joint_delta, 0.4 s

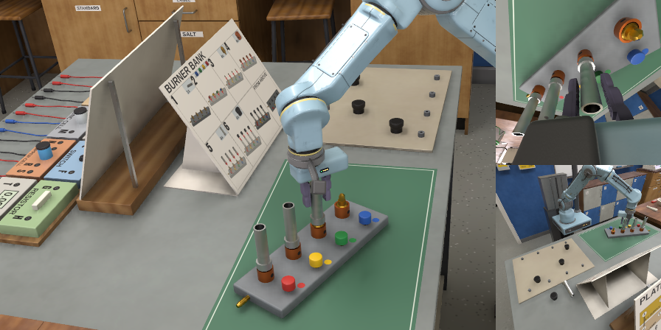R joints -11 41 29 90 -40 65 81, 549 275 113, 0 0 -100, -78 -63 0, 31. Torso joints 518. Base. Camera 261 1320 860, 31 -80 -52, -95 -30 -11

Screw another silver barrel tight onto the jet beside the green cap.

R516506532503471507343500
